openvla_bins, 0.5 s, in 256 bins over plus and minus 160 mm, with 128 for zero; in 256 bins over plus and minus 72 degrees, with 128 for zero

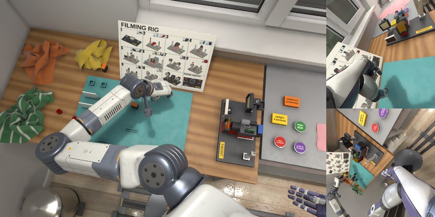R 458 282 812, -94 -33 7, 4 8 100, 96, tips 15 -12 123, 21 106 124, 4 106 125, -13 107 122, -28 104 102. L -3 -43 1055, 0 29 96, -93 35 -11, 26, tips 15 -18 124, 15 -75 125, 6 -44 74, -10 -40 66, -21 -39 60. Base. Camera 1139, 0 -31 -95

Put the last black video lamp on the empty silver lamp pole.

128 128 128 128 128 128 255 128 128 128 128 128 128 128 128 128 128 128 128 128 128 128 37 127 141 127 138 157 67 128 128 128 128 128 128 128 128 128 128 128 128 128 128 128 128 128 128
